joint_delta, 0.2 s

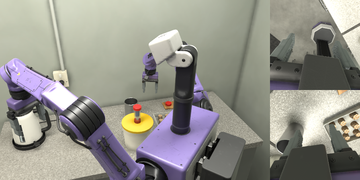R joints 145 22 -28 82 18 -67 47, 486 -537 175, 0 0 -100, -90 -44 0, 67. L joints 160 13 13 74 18 -108 43, 525 263 417, 0 0 -100, 0 -100 0, 94. Torso joints 798. Base. Camera -204 652 977, 48 -72 -50, -83 -55 -2

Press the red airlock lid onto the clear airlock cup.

R477550472473496519482504 L499499500499500500500500 B500500500
